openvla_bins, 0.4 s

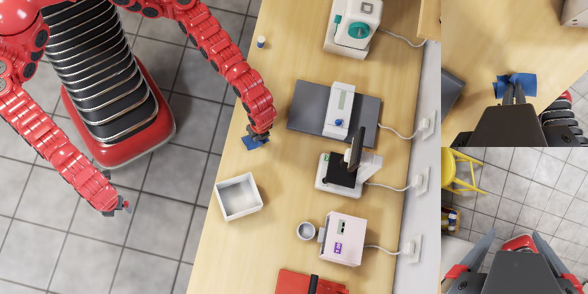R -349 210 1626, -2 31 95, -100 -1 -2, 80. L 131 -32 1739, 1 30 95, -88 45 -14, 4. Camera 1657, 2 -32 -95

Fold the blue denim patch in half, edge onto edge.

127 128 128 128 128 128 255 128 128 128 128 127 129 9
